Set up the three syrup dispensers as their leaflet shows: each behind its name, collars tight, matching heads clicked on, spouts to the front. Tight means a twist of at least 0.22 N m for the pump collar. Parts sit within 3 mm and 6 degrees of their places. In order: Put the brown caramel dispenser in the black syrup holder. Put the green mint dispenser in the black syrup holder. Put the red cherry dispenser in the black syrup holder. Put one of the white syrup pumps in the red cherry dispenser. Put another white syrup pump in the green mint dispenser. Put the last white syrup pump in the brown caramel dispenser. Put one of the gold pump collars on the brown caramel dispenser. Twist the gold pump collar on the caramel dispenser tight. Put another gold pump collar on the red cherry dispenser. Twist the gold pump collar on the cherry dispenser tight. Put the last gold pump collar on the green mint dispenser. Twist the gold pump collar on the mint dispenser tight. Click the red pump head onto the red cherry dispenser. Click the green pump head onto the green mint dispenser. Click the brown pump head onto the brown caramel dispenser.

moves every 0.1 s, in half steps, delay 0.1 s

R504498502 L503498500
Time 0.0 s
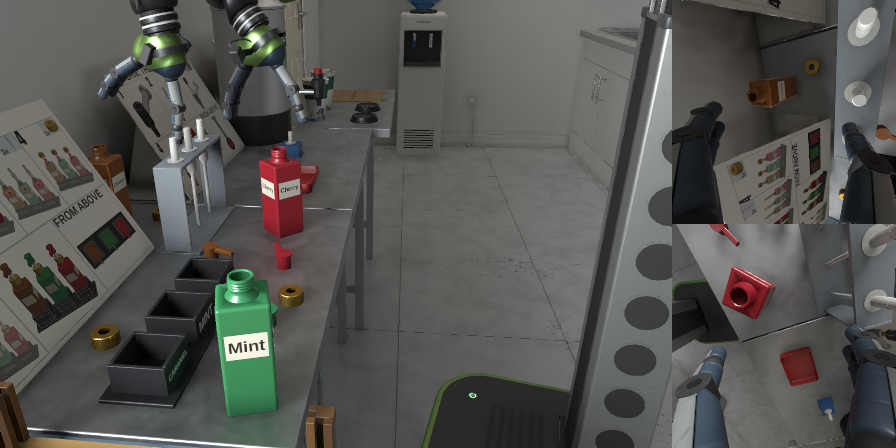C524 R466557506500600500406500534126t500425646i512574647m488574647e532478526 L416552489455588516583548470126t500575645i512426647m488426647e508489456

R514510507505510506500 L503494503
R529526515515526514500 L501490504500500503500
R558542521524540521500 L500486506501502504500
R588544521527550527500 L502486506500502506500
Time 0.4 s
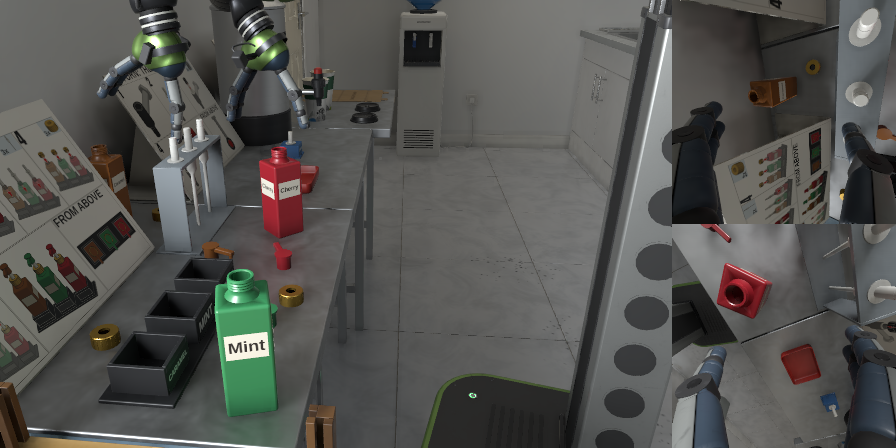C524 R467559507498600503408497538126t500425646i512574647m488574647e536483526 L415552489455588516583548470126t500575645i512426647m488426647e508489456

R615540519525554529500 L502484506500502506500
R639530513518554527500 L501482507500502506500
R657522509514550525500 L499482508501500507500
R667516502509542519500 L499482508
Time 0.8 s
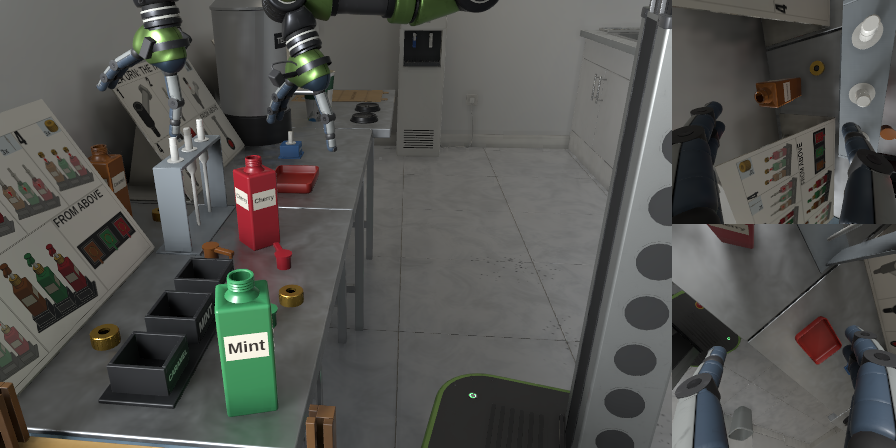C524 R483566510486597520424477561126t500425646i512574647m488574647e562503529 L415549490452586517581550469126t500575645i512426647m488426647e509490456

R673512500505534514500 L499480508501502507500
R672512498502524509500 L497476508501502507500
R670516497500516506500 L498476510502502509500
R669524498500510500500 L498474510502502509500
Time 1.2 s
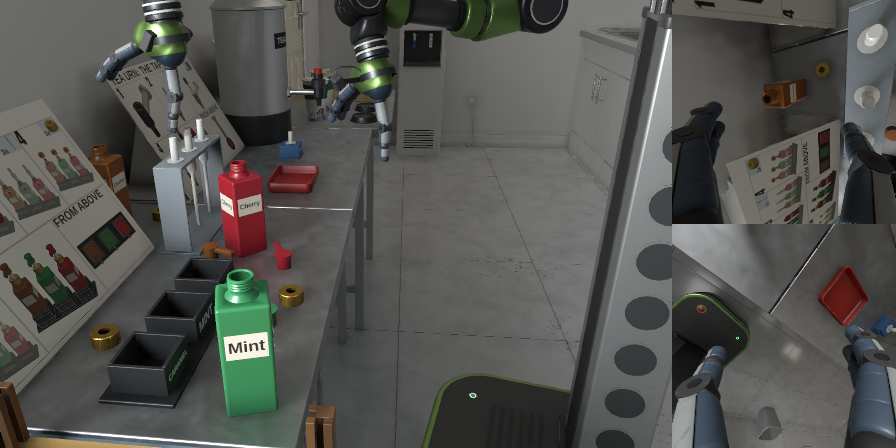C524 R514569511482594527443467575126t500425646i512574647m488574647e593513534 L414546491449584518578554469126t500575645i512426647m488426647e510491456

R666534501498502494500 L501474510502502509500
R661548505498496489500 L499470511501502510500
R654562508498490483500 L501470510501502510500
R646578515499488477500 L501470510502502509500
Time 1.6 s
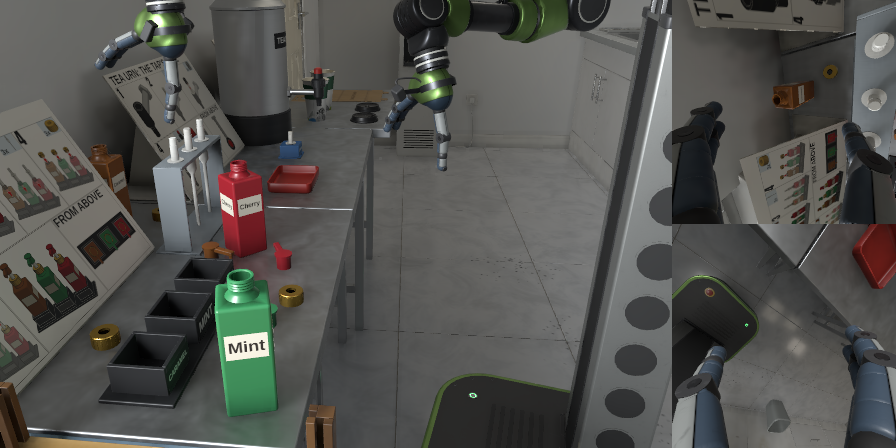C524 R540575511485595527443470576126t500425646i512574647m488574647e616513543 L414542493445581519575558469126t500575645i512426647m488426647e511492456

R639590522499486472500 L499472508502502509500
R631598528498488467500 L499474508502502509500
R627604532497492463500 L501474507501502507500
R622606536497496460500 L502476506501502507500
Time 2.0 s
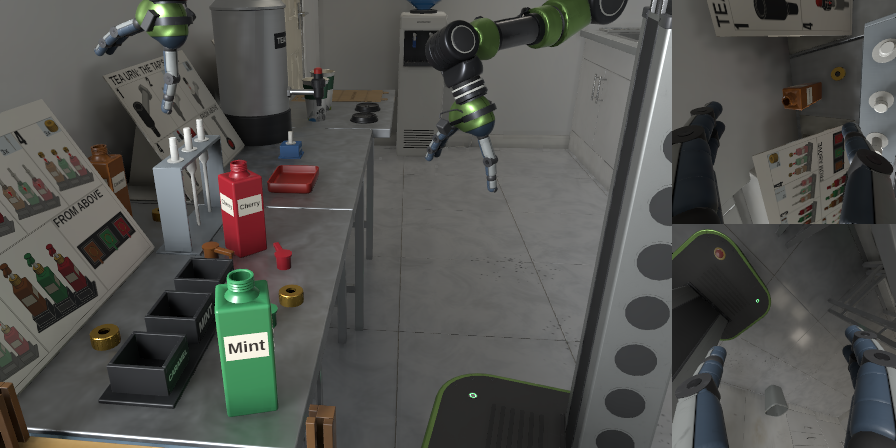C524 R563590514498597526433480572126t500425646i512574647m488574647e627511549 L413537495441578521572562469126t500575645i512426647m488426647e513493456

R622606539496502456500 L502476506501502507500
R622604542495508451500 L502478506501502507500
R625602542492516448500 L501480504501502507500
R628596539490526443500 L503482503
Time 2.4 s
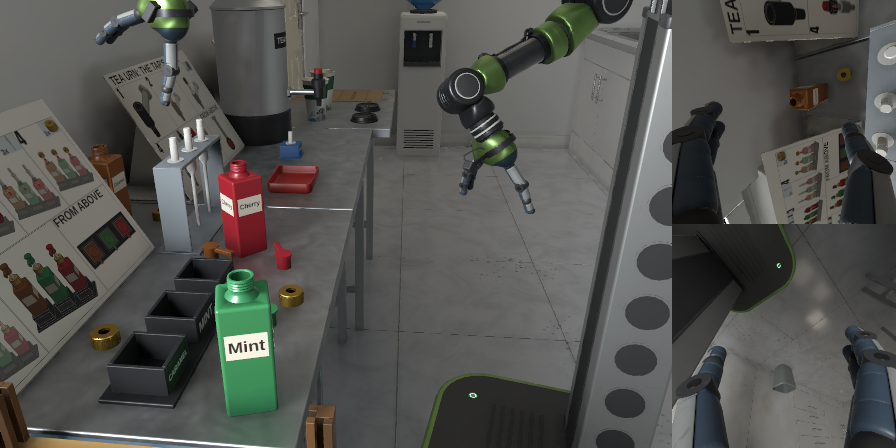C524 R584607521523594523431499573126t500425646i512574647m488574647e629511548 L413533496439576522569565468126t500575645i512426647m488426647e514494457

R628588537484532439500 L503482503501500504500
R621574532477530443500 L503484503501500504500
R612564527471524451500 L503486503501500504500
R599548522465510464500 L503486503501502504500
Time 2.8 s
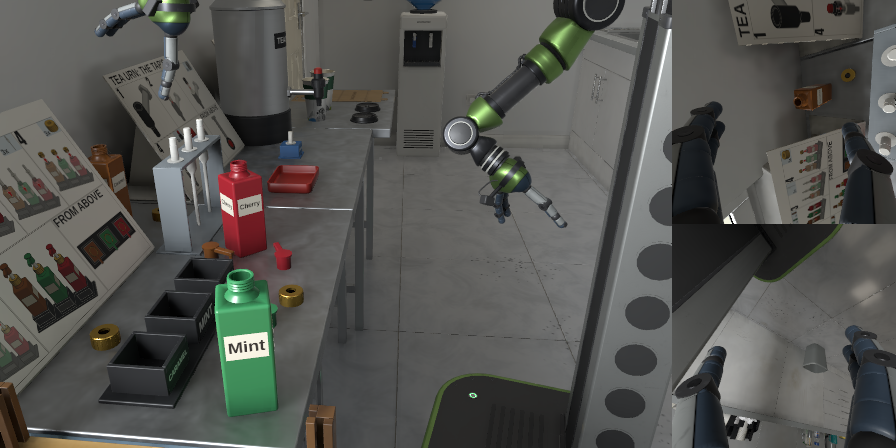C524 R605621527555583508448527581126t500425646i512574647m488574647e621513540 L413531497437574522567567468126t500575645i512426647m488426647e515494457

R585534518462494478500 L503486503501502504500
R560520514468488488500 L503488503
R535508509
hold
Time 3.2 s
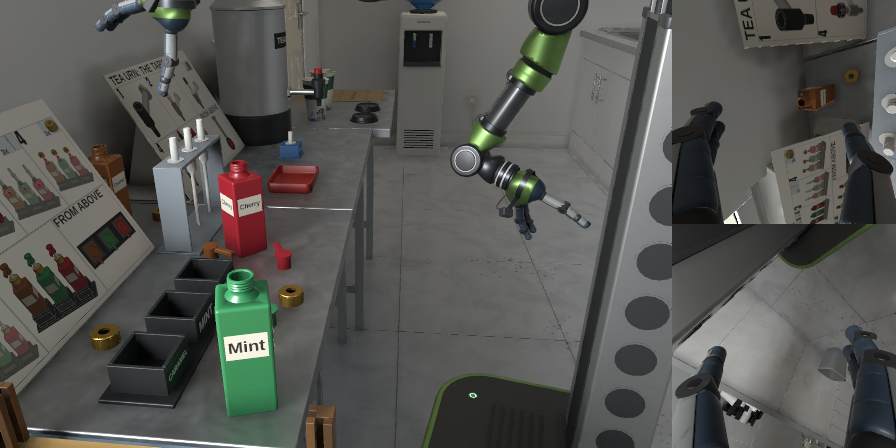C524 R618627529566575492453549574126t500425646i512574647m488574647e606514538 L413529497436573523566568468126t500575645i512426647m488426647e516495457

hold
hold
hold
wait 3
L504496499
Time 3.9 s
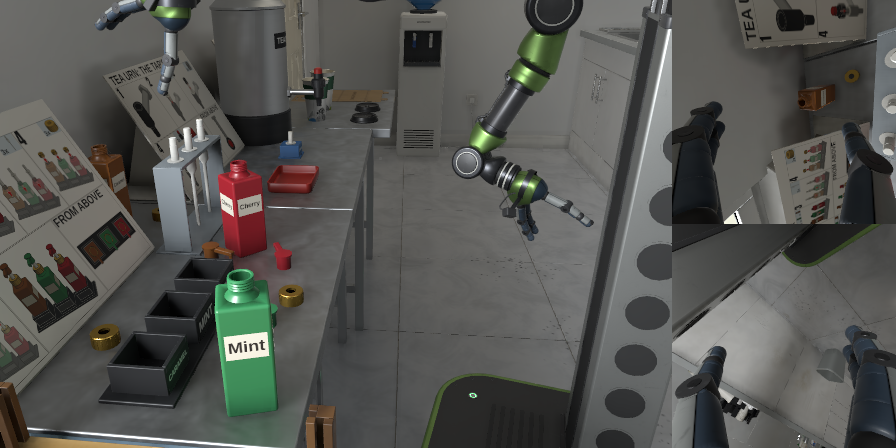C524 R619627529566574492452550572126t500425646i512574647m488574647e604514539 L413529497435573523566568468126t500575645i512426647m488426647e516495457

R502500499
hold
hold
hold
B504496506
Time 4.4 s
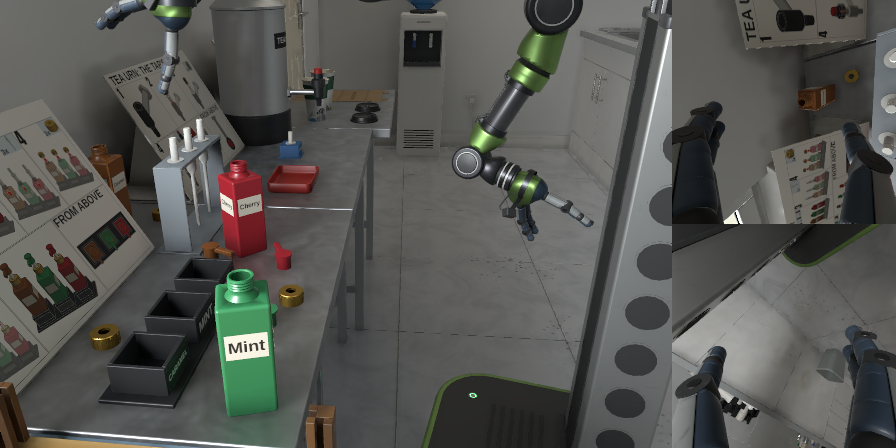C524 R619627529566574492452550572126t500425646i512574647m488574647e604514539 L414529497435573523566568468126t500575645i512426647m488426647e516495457

B513486521
B524475538
B533466551
B537463556
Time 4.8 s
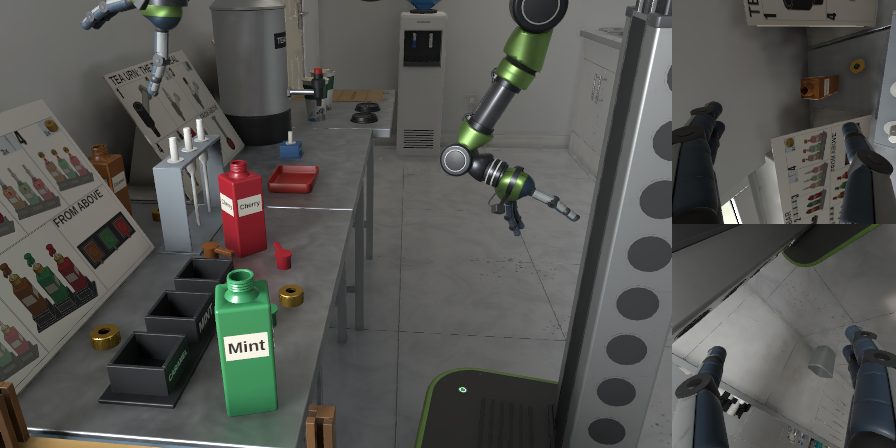C524 R613627536566575497448549570126t500425646i512574647m488574647e597514545 L411528491434572520567569473126t500575645i512426647m488426647e514495458

B536464554
B529471544
B518481529
hold
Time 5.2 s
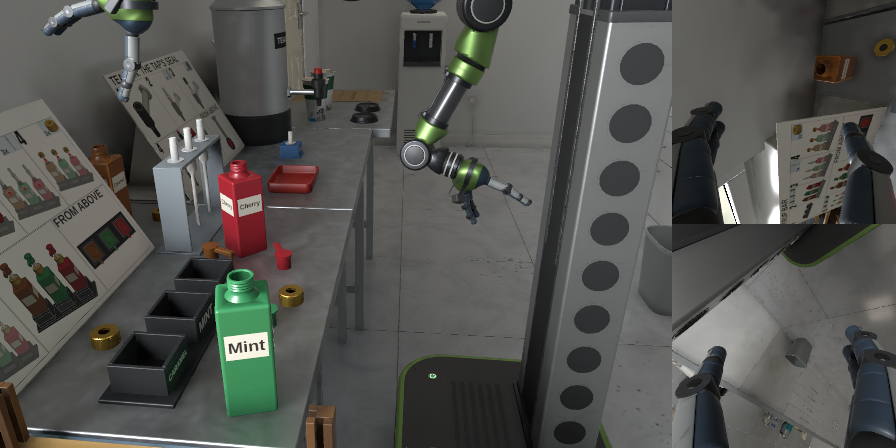C524 R592628558567574506438551560126t500425646i512574647m488574647e578514562 L399529482432573508571568483126t500575645i512426647m488426647e509495463

hold
hold
hold
hold
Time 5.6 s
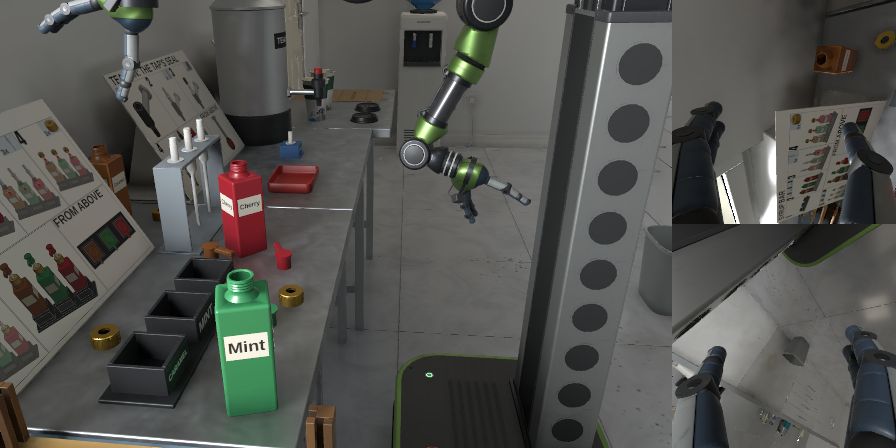C524 R593627557566575508437550559126t500425646i512574647m488574647e576514563 L401528478431572508571569484126t500575645i512426647m488426647e509496463

hold
hold
hold
hold
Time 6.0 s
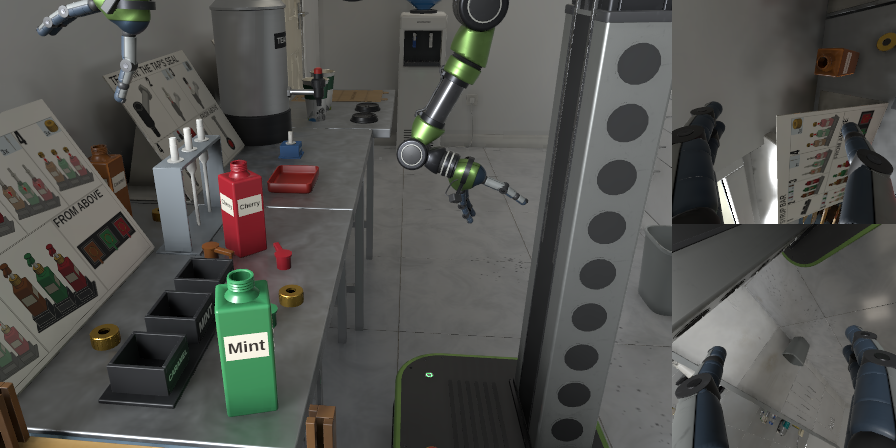C524 R592627558567574507437550559126t500425646i512574647m488574647e575514563 L399529480432573508571568484126t500575645i512426647m488426647e508495463

hold
hold
hold
hold
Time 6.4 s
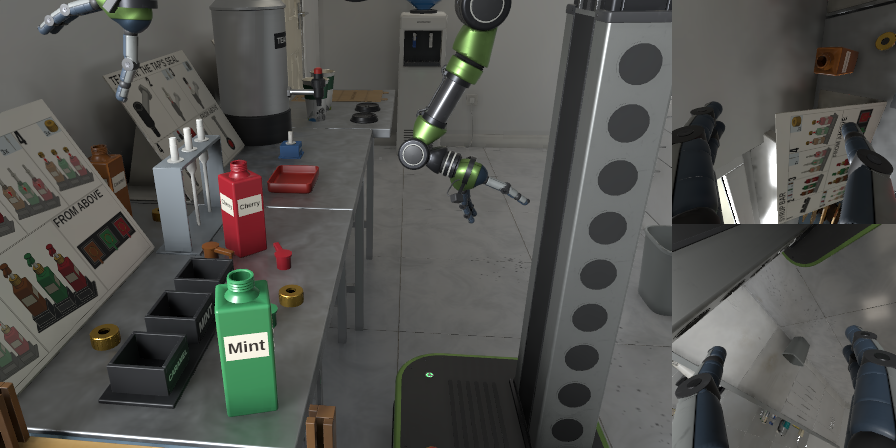C524 R593627558566574508437550559126t500425646i512574647m488574647e576514563 L400528479432573508571569484126t500575645i512426647m488426647e509495463

L495488512506480489500t500494500i500506500m500506500
L490478522516458478500t500488500i500512500m500512500
L482478534528434468500t500488500i500512500m500512500
L478488541536420463500t500489500i500511500m500511500
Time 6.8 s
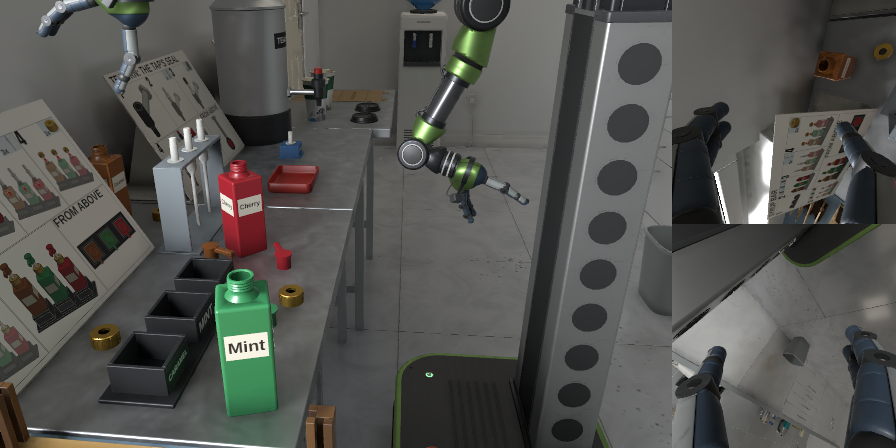C524 R592627558566574508437550559126t500425646i512574647m488574647e576514563 L399527481435576504575565493119t500569646i512433647m488433647e506493464

L476498542546412462500t500489500i500511500m500511500
L476504542553408467500t500489500i500511500m500511500
L481508538558406475500t500499500i500501500m500501500
L482512537563406484500t500490500i500507500m500507500
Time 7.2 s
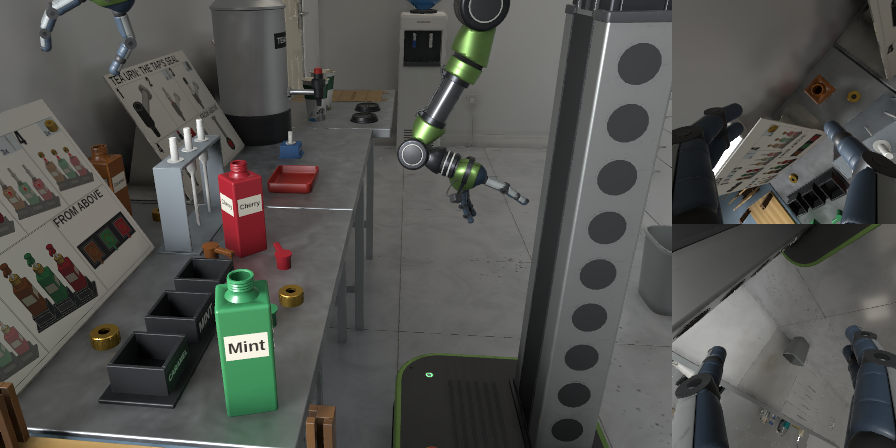C524 R592627558566574508437550559126t500425646i512574647m488574647e576514563 L395527488454588496576542550088t500553646i512448647m488448647e493480466

L484518536564406494500t500499500i500500499m500500499
L485524534562410504500t500491500i500507500m500507500
L488530529555420511500t500500499i500502500m500502500
L491534524544434514500t500493499i500506500m500506500
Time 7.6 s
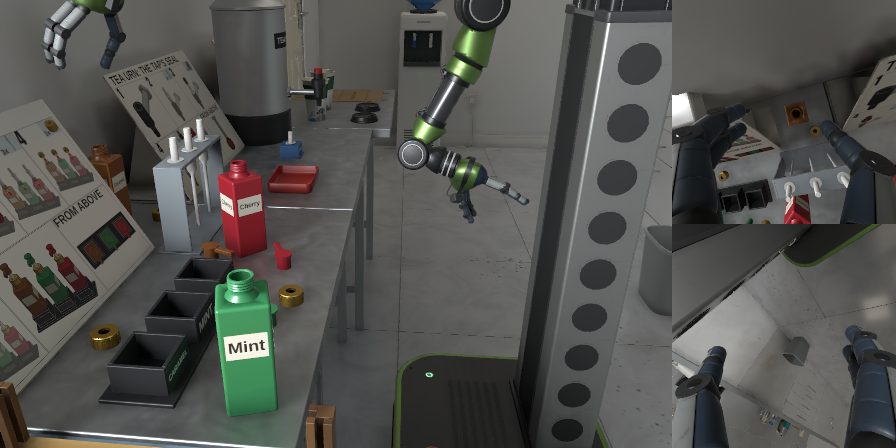C524 R592627558566574508437550559126t500425646i512574647m488574647e576514563 L392531495457590504539514591079t500548646i512452647m488452647e493481464

L496526514529456512500t500502500i500499500m500499500
L498514507i500499500m500499500
hold
hold
